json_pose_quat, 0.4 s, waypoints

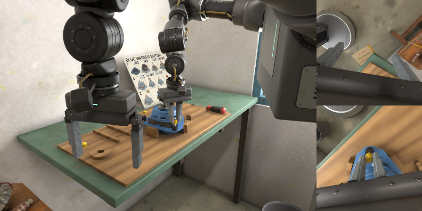R 397 -205 95, 0 0 -100, 76 65 0, 17. L 420 272 205, 0 0 -100, 100 1 0, 110. Base. Camera 217 611 430, 27 -91 -32, -96 -29 -1
{"right": {"position": [0.397, -0.205, 0.095], "rotation": [0.000, 0.420, 0.908, 0.001], "gripper": 0.017}, "left": {"position": [0.420, 0.272, 0.205], "rotation": [0.001, 0.705, 0.709, -0.001], "gripper": 0.110}, "base": [0.000, 0.000, 0.000]}

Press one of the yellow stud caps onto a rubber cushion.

{"right": {"position": [0.397, -0.204, 0.085], "rotation": [0.000, 0.420, 0.907, 0.001], "gripper": 0.000}, "left": {"position": [0.420, 0.271, 0.205]}}
